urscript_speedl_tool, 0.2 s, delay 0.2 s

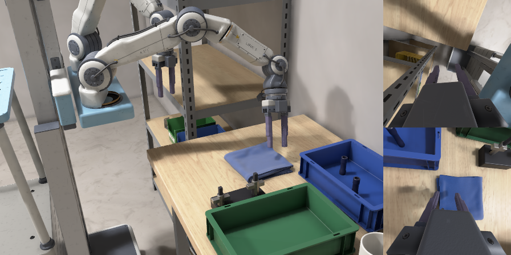R 232 629 1094, -2 90 -44, -94 -17 -29, 40. L -120 515 1299, -3 100 -5, -75 -6 -66, 40. Camera 699, -3 45 89, 100 6 0

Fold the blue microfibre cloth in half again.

speedl(in_tool([0.002, -0.017, 0.026, 0.13, 0.01, -0.02]), a=5) # right
rq_move(153) # right
speedl(in_tool([0.000, 0.000, 0.000, 0.00, 0.00, 0.00]), a=5) # left
rq_move(126) # left
